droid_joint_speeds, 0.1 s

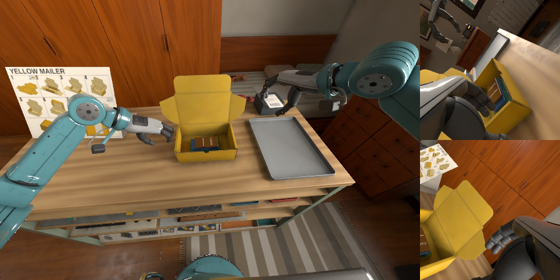R joints 64 62 -38 122 66 -63 24, 525 -219 1072, 27 18 -95, 83 46 32, 53, tips 16 13 124, 21 79 126, 4 81 126. L joints 51 39 -35 106 76 -74 -43, 516 147 940, 26 -7 -96, -14 98 -11, 42, tips 15 -18 124, 21 -75 125, 4 -75 125. Torso joints 278. Base. Head -4 48. Camera 158 -6 1331, 67 -5 -74, -7 -100 0

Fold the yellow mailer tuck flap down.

[0.70, -0.86, -0.32, -0.44, -0.50, -0.83, 0.52, 0.48, 0.000, 0.032, -0.005, 0.000, -0.028, -0.005, 0.000, -0.010, -0.005, 0.25, -0.39, -0.28, -0.45, -0.10, -0.09, -0.29, 0.56, 0.000, 0.000, 0.000, 0.000, 0.000, 0.000, 0.000, 0.000, 0.000, 0.000, 0.000, 0.000, 0.00, 0.00, 0.00]
